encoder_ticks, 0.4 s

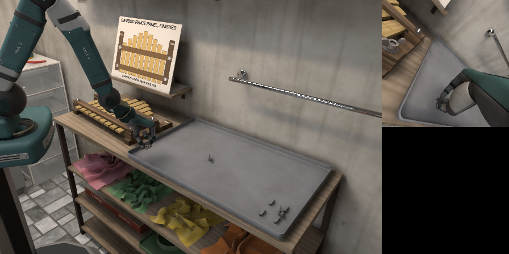R joints -3 23 140 -21 -13, 479 26 63, 3 -14 -99, 97 23 0, 4, tips 15 33 125, 16 59 126, 7 44 67. Torso joints 618. Base. Camera 399 -974 650, 22 86 -46, 97 -25 0
2018,2308,3642,1813,1899,4,15,33,125,16,59,126,7,44,67,618,0,0,2048

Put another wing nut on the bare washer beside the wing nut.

1889,2204,3639,1919,1900,0,15,38,123,17,54,124,7,44,67,618,0,0,2048
